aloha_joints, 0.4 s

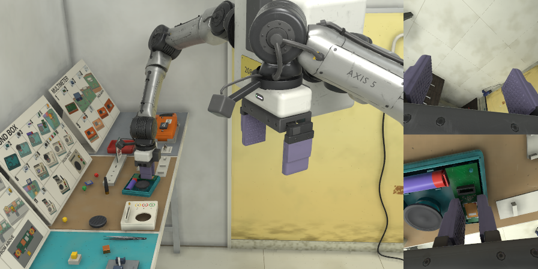R joints 26 73 -82 109 48 -49 91, 270 -418 34, 0 0 -100, -64 -77 0, 20. L joints 75 81 -48 119 102 -115 39, 367 441 531, 0 0 -100, 0 -100 0, 94. Torso joints 501. Base. Camera 737 947 847, -40 -81 -42, -89 46 -2
[1.316, 1.419, -0.832, 2.069, 1.783, -2.014, 0.683, 1.00, 0.457, 1.275, -1.426, 1.905, 0.831, -0.855, 1.590, 0.21, 0.501, 0.000, 0.000, 0.000]

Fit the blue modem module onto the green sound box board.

[1.316, 1.419, -0.832, 2.068, 1.782, -2.015, 0.683, 1.00, 0.549, 1.281, -1.440, 1.868, 0.939, -0.874, 1.128, 0.36, 0.501, 0.000, 0.000, 0.000]
